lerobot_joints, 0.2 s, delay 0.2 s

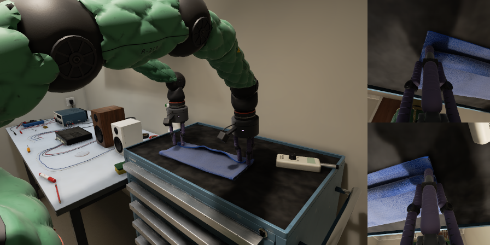R joints -4 69 2 53 -25 55 -5, 729 -117 989, 9 1 -100, 36 -93 3, 28. L joints 1 65 1 60 -24 57 65, 693 172 988, -1 0 -100, 78 -62 -1, 30. Torso joints 375. Camera 136 -477 1331, 64 71 -29, 73 -68 -7
{"right_j1.pos": -3.6, "right_j2.pos": 69.0, "right_j3.pos": 2.2, "right_j4.pos": 52.6, "right_j5.pos": -24.6, "right_j6.pos": 54.5, "right_j7.pos": -4.5, "right_grip.pos": 28, "left_j1.pos": 0.7, "left_j2.pos": 64.8, "left_j3.pos": 1.3, "left_j4.pos": 59.6, "left_j5.pos": -24.2, "left_j6.pos": 56.7, "left_j7.pos": 64.6, "left_grip.pos": 29, "t1.pos": 374.8}

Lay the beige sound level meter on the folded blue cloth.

{"right_j1.pos": -3.2, "right_j2.pos": 71.5, "right_j3.pos": 0.3, "right_j4.pos": 48.6, "right_j5.pos": -23.7, "right_j6.pos": 57.5, "right_j7.pos": -6.5, "right_grip.pos": 36, "left_j1.pos": 1.1, "left_j2.pos": 66.4, "left_j3.pos": 0.0, "left_j4.pos": 56.6, "left_j5.pos": -23.6, "left_j6.pos": 59.0, "left_j7.pos": 62.9, "left_grip.pos": 38, "t1.pos": 374.8}
